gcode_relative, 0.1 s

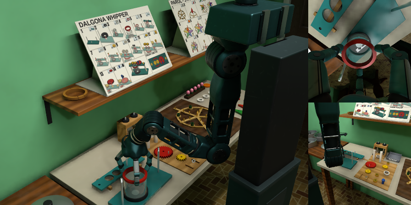R 255 234 915, -1 0 -100, -88 -47 0, 86, tips 0 -54 152, 44 25 152, -43 25 153. Base. Camera -525 797 1698, 68 -57 -45, -64 -77 0

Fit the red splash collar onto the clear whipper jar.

G91 G1 X0.0 Y0.0 Z0.0 A0.0 B0.0 C0.0 S91.3
M100 (thumb) 0.0 -2.2 0.0
M100 (index) 1.4 1.5 0.1
M100 (middle) -1.4 1.5 0.1
